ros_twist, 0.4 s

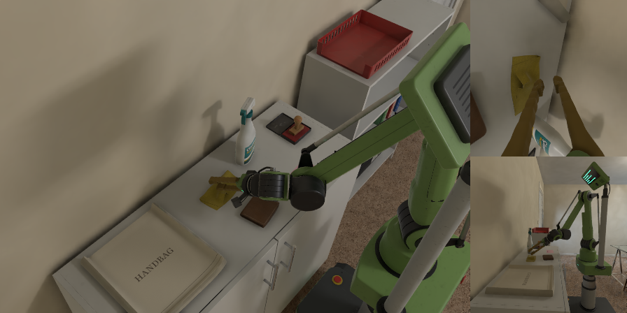R 625 305 73, 80 4 -60, 54 37 75, 22. Camera -21 1006 1258, 43 -52 -74, -75 -66 4

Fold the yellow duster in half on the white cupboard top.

twist: {linear: {x: 0.005, y: 0.008, z: 0.001}, angular: {x: -0.29, y: 0.36, z: 0.52}}
gripper: {position: 0.022}
